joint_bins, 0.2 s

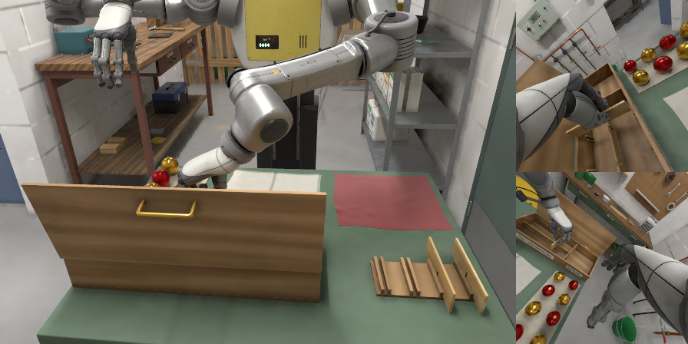R joints 37 86 -12 125 -104 83 -133, 492 -328 322, 0 0 -100, 100 0 0, 104, tips 9 -10 133, 25 112 135, 7 113 135, -11 113 131. L joints 80 20 -76 64 108 -47 -37, 710 -119 112, -1 -7 -100, -8 99 -7, 0, tips 17 -42 134, 27 -56 135, 7 -58 135, -11 -47 60. Torso joints 779. Base. Camera 1345 72 539, -88 -12 -47, -11 99 -3

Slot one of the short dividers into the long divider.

128 128 128 128 128 128 128 255 128 128 128 128 128 128 128 128 128 128 128 128 126 126 128 125 127 128 126 1 128 128 128 128 128 128 128 128 128 128 128 128 128 128 128 128
